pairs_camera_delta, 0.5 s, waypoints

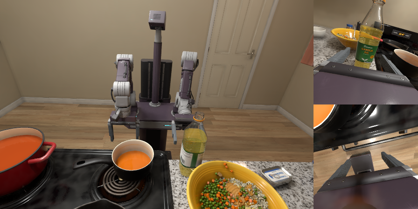R -156 167 794, -5 88 48, -100 -3 -4, 110. L 138 153 677, -2 62 -78, -100 -5 -1, 110. Camera 545, 5 -88 -47

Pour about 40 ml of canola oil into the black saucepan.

R: position x=+0 y=+1 z=+0 | L: position x=-1 y=+24 z=-40 rotation rx=-0.4 ry=+0.2 rz=-0.4
